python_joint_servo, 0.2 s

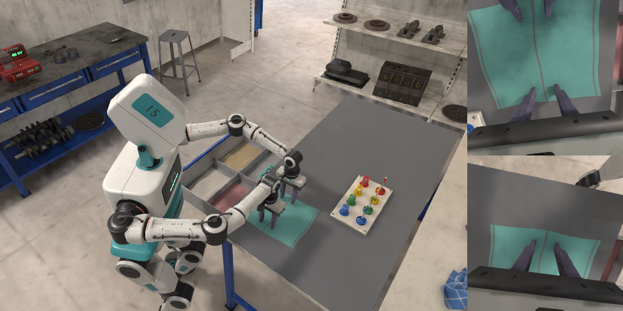R joints 89 -5 -92 56 -90 88 -2, 522 55 864, 0 0 -100, -88 47 0, 48. L joints 96 23 -109 56 104 -80 -87, 605 209 864, 0 0 -100, -88 47 0, 48. Torso joints 319. Base. Camera 548 -807 2052, -14 72 -67, 98 17 -2
right.servo_j([1.545, -0.079, -1.605, 0.976, -1.570, 1.527, -0.028])
right.gripper.move(0.048)
left.servo_j([1.683, 0.400, -1.897, 0.981, 1.815, -1.401, -1.518])
left.gripper.move(0.048)
torso.move(0.319)
base.move(0.000, 0.000, 0.000)

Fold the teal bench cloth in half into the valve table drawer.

right.servo_j([1.534, -0.079, -1.611, 0.973, -1.576, 1.516, -0.029])
left.servo_j([1.668, 0.394, -1.896, 0.968, 1.808, -1.392, -1.523])
